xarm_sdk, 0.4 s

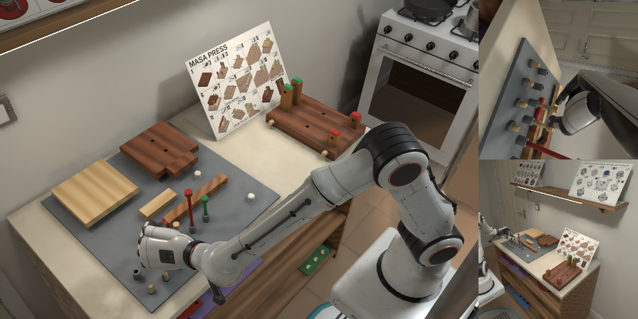R 571 428 100, 70 -47 -53, 55 83 -1, 18, tips 22 39 176, 21 94 178, 9 62 106, -14 58 94, -30 55 85. Base. Camera -51 762 1070, 50 -50 -71, -70 -71 1
arm.set_servo_cartesian([570.9, 428.0, 99.7, -179.3, 58.0, 147.1])
arm.set_gripper_position(112)
arm.move_thumb(21.5, 38.6, 176.4)
arm.move_index(21.5, 93.8, 178.3)
arm.move_middle(9.0, 61.8, 105.8)
arm.move_ring(-13.8, 57.5, 93.6)
arm.move_little(-30.4, 55.0, 85.0)
base.move(0.0, 0.0, 0.0)

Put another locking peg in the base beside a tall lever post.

arm.set_servo_cartesian([570.8, 428.2, 99.7, -179.3, 58.0, 147.1])
arm.set_gripper_position(49)
arm.move_thumb(21.6, 45.3, 176.5)
arm.move_index(22.5, 85.2, 178.4)
arm.move_middle(8.9, 61.6, 104.9)
arm.move_ring(-13.8, 57.6, 92.8)
arm.move_little(-30.2, 55.0, 85.1)
base.move(-0.1, 0.0, 0.0)
